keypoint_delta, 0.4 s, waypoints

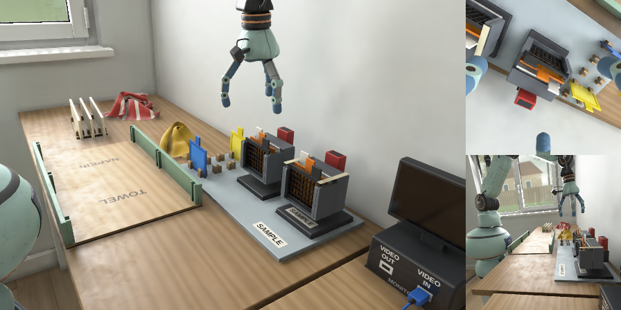R 58 215 773, 6 100 4, -54 0 84, 119, tips 0 -69 147, 58 34 148, -58 33 147. Base. Camera 462, 1 41 91, 100 -2 0

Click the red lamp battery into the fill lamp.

R477487486509501479484501518t500485499i513507499m487508499 B500500500
